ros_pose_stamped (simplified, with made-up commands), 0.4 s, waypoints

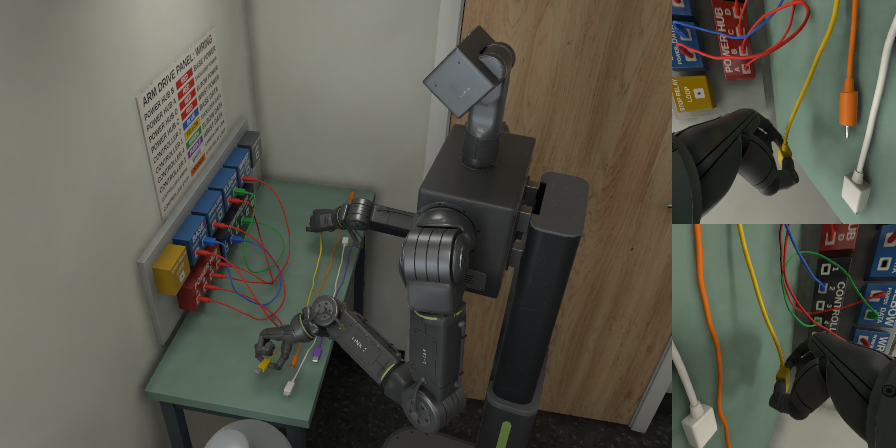R 504 -291 899, 36 -64 -68, 87 49 0, 6, tips 14 25 90, 15 51 91, 5 38 53, -9 35 47, -18 35 43. L 420 223 899, 19 71 -68, -97 25 0, 6, tips 14 -25 91, 15 -51 91, 5 -38 53, -9 -35 48, -18 -34 43. Base. Camera -73 1001 1975, 30 -74 -60, -93 -38 0
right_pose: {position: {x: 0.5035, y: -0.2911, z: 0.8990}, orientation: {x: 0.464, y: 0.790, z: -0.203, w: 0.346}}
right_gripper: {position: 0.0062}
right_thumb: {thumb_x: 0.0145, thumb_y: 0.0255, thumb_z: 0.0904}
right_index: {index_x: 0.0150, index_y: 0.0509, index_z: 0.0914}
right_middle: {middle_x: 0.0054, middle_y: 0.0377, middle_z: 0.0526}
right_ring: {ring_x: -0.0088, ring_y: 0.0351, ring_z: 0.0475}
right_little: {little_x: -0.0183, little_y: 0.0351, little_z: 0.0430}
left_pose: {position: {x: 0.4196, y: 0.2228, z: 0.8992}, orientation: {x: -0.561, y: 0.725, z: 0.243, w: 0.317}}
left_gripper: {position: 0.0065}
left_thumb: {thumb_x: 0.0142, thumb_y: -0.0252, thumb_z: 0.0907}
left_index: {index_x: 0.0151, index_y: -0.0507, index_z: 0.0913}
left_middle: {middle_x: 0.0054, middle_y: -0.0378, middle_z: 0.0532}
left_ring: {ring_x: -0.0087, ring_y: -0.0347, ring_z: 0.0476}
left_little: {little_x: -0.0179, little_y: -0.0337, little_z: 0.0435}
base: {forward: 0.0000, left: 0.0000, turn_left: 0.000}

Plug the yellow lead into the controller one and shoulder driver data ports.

right_pose: {position: {x: 0.5175, y: -0.2642, z: 0.9669}, orientation: {x: 0.371, y: 0.812, z: -0.181, w: 0.412}}
right_gripper: {position: 0.0000}
right_thumb: {thumb_x: 0.0155, thumb_y: 0.0336, thumb_z: 0.0870}
right_index: {index_x: 0.0160, index_y: 0.0444, index_z: 0.0887}
right_middle: {middle_x: 0.0054, middle_y: 0.0377, middle_z: 0.0525}
right_ring: {ring_x: -0.0090, ring_y: 0.0353, ring_z: 0.0473}
right_little: {little_x: -0.0180, little_y: 0.0352, little_z: 0.0429}
left_pose: {position: {x: 0.4383, y: 0.2011, z: 0.9656}, orientation: {x: -0.482, y: 0.766, z: 0.225, w: 0.360}}
left_gripper: {position: 0.0000}
left_thumb: {thumb_x: 0.0151, thumb_y: -0.0322, thumb_z: 0.0877}
left_index: {index_x: 0.0162, index_y: -0.0450, index_z: 0.0892}
left_middle: {middle_x: 0.0055, middle_y: -0.0378, middle_z: 0.0531}
left_ring: {ring_x: -0.0089, ring_y: -0.0349, ring_z: 0.0472}
left_little: {little_x: -0.0174, little_y: -0.0337, little_z: 0.0435}
base: {forward: -0.0001, left: 0.0000, turn_left: 0.000}
